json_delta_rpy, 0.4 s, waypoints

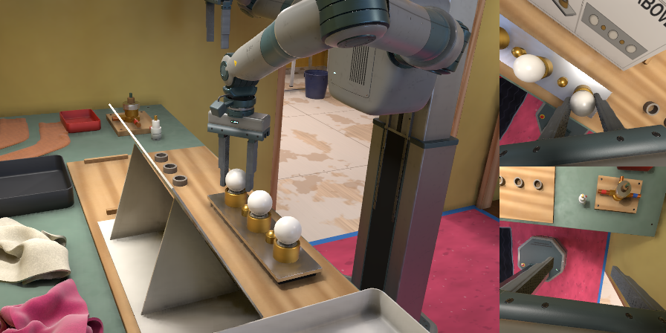R 335 -458 302, 0 0 -100, 0 -100 0, 128. L 495 138 86, 0 0 -100, 71 -70 0, 50. Base. Camera 895 1105 567, -37 -84 -39, -92 39 4

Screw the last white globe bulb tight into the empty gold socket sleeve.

{"right": {"position": {"x": 0.5, "y": -0.3, "z": -0.2}}, "left": {"position": {"x": 1.0, "y": 0.3, "z": -1.1}, "rotation": {"roll": 0.0, "pitch": 0.0, "yaw": -55.8}, "grip": 0.38}, "base": {"forward": -0.1, "left": 0.0, "turn_left": 0.0}}
